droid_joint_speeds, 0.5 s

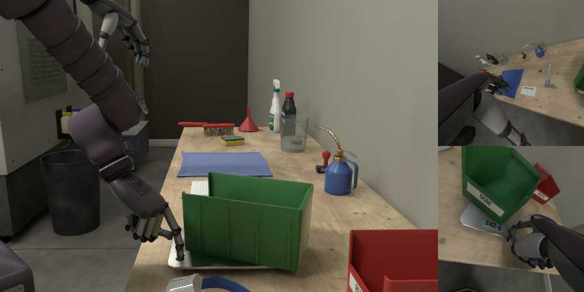R joints 11 -2 2 139 107 -45 -71, 358 -305 40, -5 11 -99, 43 -89 -12, 0, tips 34 88 106, 29 117 140, 5 31 67, -9 29 61, -21 30 56. L joints -23 18 28 79 131 -76 -130, 485 -65 387, 0 0 -100, -100 0 0, 114, tips 15 24 137, 21 -109 141, 4 -109 141, -13 -110 136, -28 -111 118. Torso joints 535. Camera -44 -901 411, 70 68 -23, 69 -72 0

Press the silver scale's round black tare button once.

[-0.01, -0.10, 0.01, -0.02, 0.12, -0.05, -0.15, 1.00, 0.000, 0.000, 0.000, 0.000, 0.000, 0.000, 0.000, 0.000, 0.000, 0.000, 0.000, 0.000, 0.000, 0.000, 0.000, 0.00, 0.00, 0.00, 0.00, 0.00, 0.00, 0.00, 0.00, 0.000, 0.000, 0.000, 0.000, 0.000, 0.000, 0.000, 0.000, 0.000, 0.000, 0.000, 0.000, 0.000, 0.000, 0.000, 0.000]
